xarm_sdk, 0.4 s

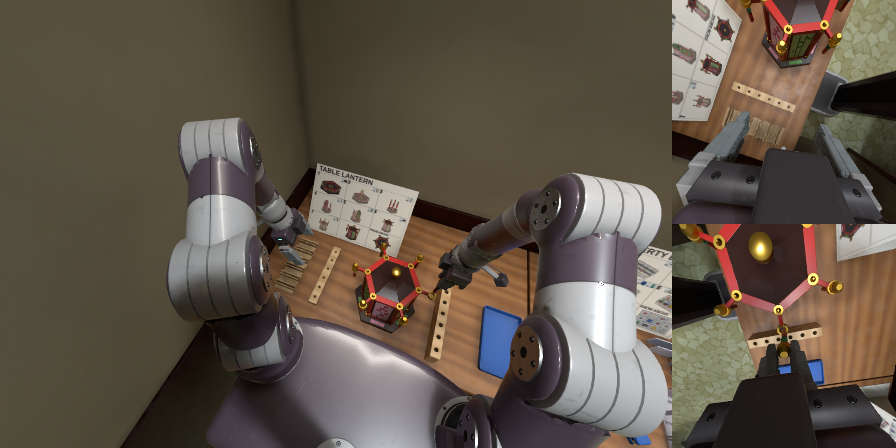R 414 -129 1106, 0 8 -100, 100 1 0, 20. L 347 280 1131, 8 -35 -93, -98 -21 0, 94. Base. Camera 9 30 1817, 53 23 -81, 39 -92 0
right.set_servo_cartesian([414.0, -129.3, 1105.6, 180.0, -4.8, 90.4])
right.set_gripper_position(177)
left.set_servo_cartesian([346.9, 279.7, 1131.4, -180.0, -21.0, -77.9])
left.set_gripper_position(850)
base.move(0.0, 0.0, 0.0)

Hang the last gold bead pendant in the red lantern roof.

right.set_servo_cartesian([410.1, -129.4, 1091.7, 180.0, -4.8, 90.4])
right.set_gripper_position(0)
left.set_servo_cartesian([347.1, 279.8, 1131.3, -180.0, -21.0, -77.9])
